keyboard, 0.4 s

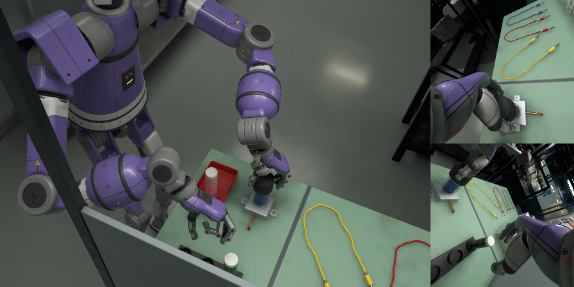R -2 924 471, -3 91 -40, 100 0 -7, 53, tips 15 12 124, 24 81 126, 6 81 125, -10 40 66. L 156 991 670, -26 96 -4, -96 -27 -13, 69, tips 15 -4 125, 21 -89 126, 4 -89 126, -13 -90 122. Base. Camera 1137, 1 77 64, 100 -1 0

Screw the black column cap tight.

L> d3 w2 q28 x26 thumb 0 -13 0 index 0 13 0 middle 0 14 0 ring 0 15 0
